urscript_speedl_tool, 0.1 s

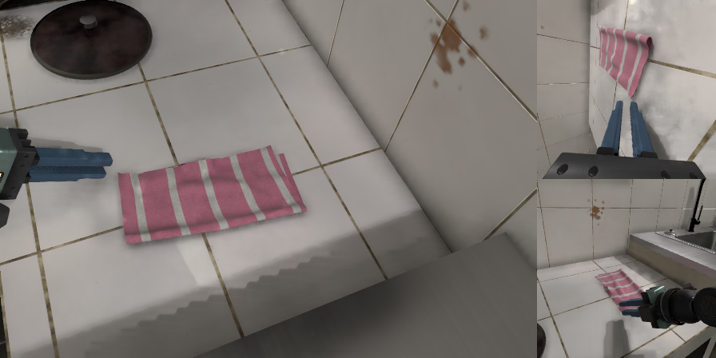R -183 526 364, 70 56 44, -48 83 -29, 13. Camera 559, 7 83 56, 100 -9 0

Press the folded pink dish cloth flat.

speedl(in_tool([0.005, -0.059, -0.013, -0.15, 0.12, 0.48]), a=5)
rq_move(205)
